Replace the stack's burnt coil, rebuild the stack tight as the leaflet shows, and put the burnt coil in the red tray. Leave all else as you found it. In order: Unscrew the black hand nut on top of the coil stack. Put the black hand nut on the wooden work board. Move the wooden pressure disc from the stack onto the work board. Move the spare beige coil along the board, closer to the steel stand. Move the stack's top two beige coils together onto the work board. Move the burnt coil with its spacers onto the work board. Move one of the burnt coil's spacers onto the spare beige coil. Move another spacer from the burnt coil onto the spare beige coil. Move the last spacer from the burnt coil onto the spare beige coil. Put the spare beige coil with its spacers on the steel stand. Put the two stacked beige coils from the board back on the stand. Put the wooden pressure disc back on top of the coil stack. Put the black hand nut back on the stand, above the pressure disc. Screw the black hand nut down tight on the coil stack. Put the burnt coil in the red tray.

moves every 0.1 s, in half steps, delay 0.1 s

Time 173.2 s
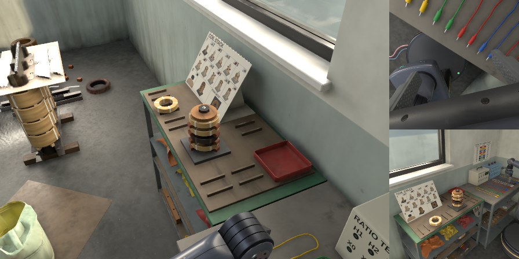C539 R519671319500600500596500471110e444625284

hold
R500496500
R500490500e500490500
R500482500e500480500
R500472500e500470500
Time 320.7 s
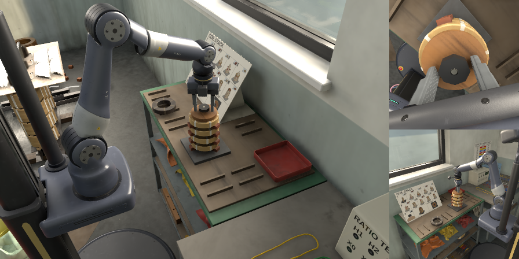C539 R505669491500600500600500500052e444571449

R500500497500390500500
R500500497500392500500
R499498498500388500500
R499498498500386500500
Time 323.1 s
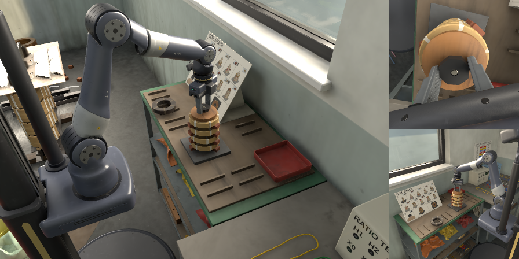C539 R505669491500600500570500571043e444571450

R499498496500614500500
R499498496500612500500
R499498496500612500500
R499498496498614501500
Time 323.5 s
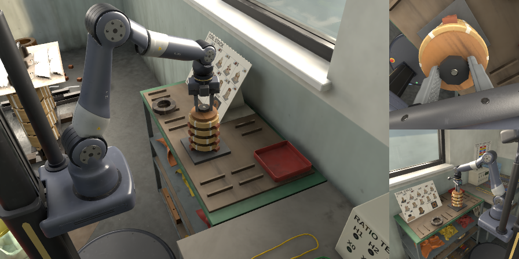C539 R505669492500600501600500495043e444571449

R499498496498614501500
R499498496500610500500
R498498497500610500500
R498498497500612500500
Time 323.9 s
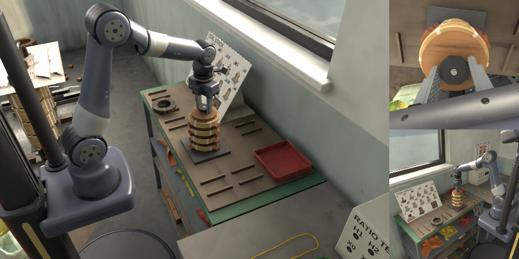C539 R505669491500600501563500423043e444571449

R498498497500612500500
R498498497500610500500
R498498497500610500500
R498498497500614500500
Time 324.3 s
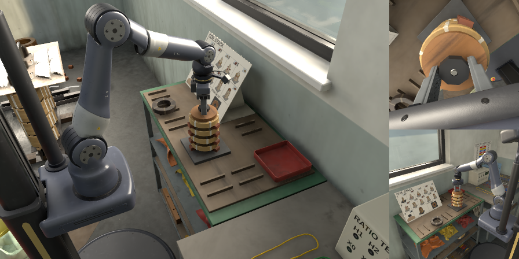C539 R505669491501600500485501401043e444570449

R498498497500614500500
R498498497500612500500
R498498497500610500500
R499498498500610500500
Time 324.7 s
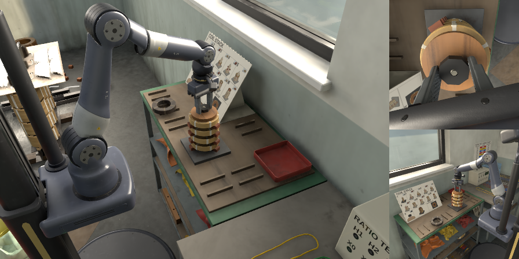C539 R505669491501600500416501446043e444570449

R499498498500612500500
R499498498500610500500
R499498498500610500500
R499498498500604500500
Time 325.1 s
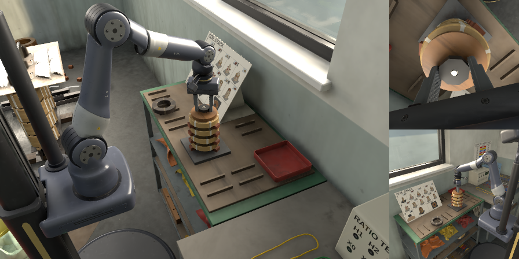C539 R505669491501600500403501526043e444571450

R499498498500564500500
R499498498500524500514
R500498497500504500509
hold
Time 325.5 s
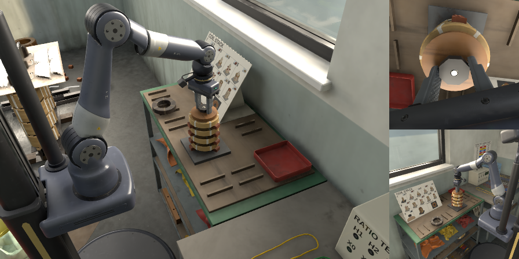C539 R505669491500600499427501569046e444571450

R499500498
R499500498500492500500
R499500498500452500500
R499498498500412500500
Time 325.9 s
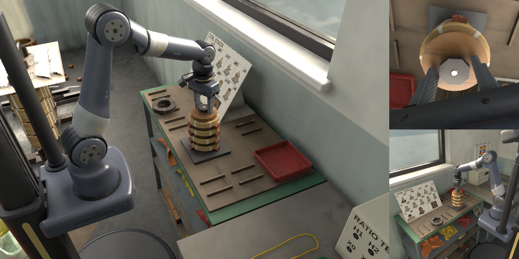C539 R505669491500600499426501567052e444571450

R499498498501392502500
R499498498501390502500
R500500497500388500500
R499500498502388499500
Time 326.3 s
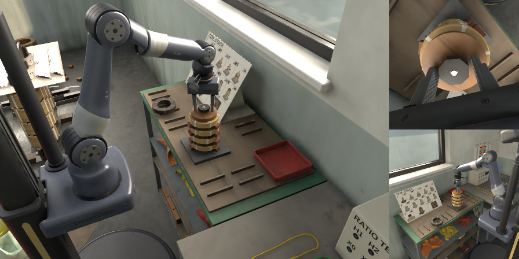C539 R505669491500600500400500500052e444571450

R499498498500390500500
R499498498500388500500
R499500498500388500500
R499500498501388502500
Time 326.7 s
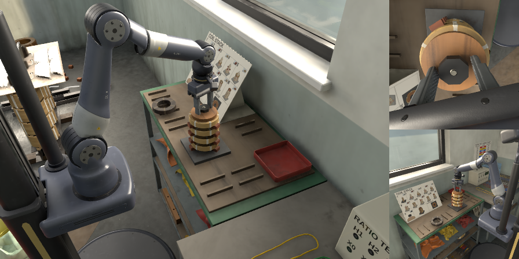C539 R505669491501600500432500426052e444571450

R499498498501388502500
R499498498500388500500
R499498498500390500500
R499500498500390500500
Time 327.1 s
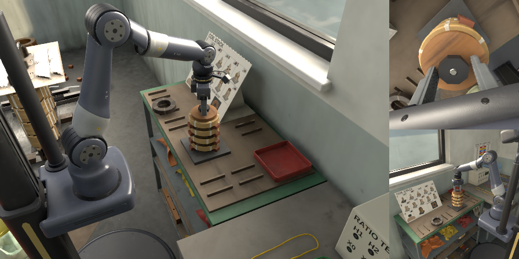C539 R505669491500600500510500401052e444571449

R500500497500390500500
R500498497500390500500
R499498498500390500500
R499500498502388499500
